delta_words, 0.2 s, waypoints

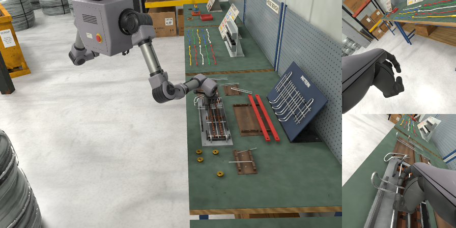R 154 928 1552, -9 100 -1, 23 3 97, 11, tips 15 27 109, 22 62 110, 5 45 63, -12 43 57, -28 40 51. L -400 763 2141, 0 100 0, -22 0 -97, 2, tips 15 -34 108, 22 -59 109, 5 -43 74, -11 -40 66, -27 -38 60. Base. Camera 955, -4 52 85, 100 7 0

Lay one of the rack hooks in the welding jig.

R up 1 tipaway 0 open 5t500496500i501505500m500500504r500499503l500500503 L right 0 tipaway 0 open 1t500501500i500500500m500500500r500500500l500500500 B500500500
